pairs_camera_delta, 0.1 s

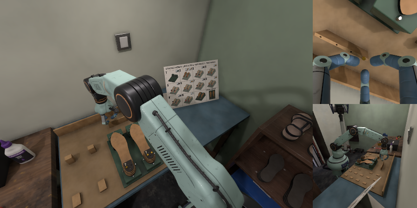R -278 93 764, 1 74 67, -85 36 -39, 24, tips 0 -20 133, 17 10 133, -17 10 133. Base. Camera 676, 0 -73 -68

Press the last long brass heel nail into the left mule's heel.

position x=-2 y=-2 z=+4 rotation rx=+0.4 ry=-0.2 rz=+0.3 thumb thumb_x=+0 thumb_y=-1 thumb_z=+0 index index_x=+0 index_y=+1 index_z=-1 middle middle_x=+0 middle_y=+0 middle_z=-1 | base forward=+0 left=+0 turn_left=+0.0
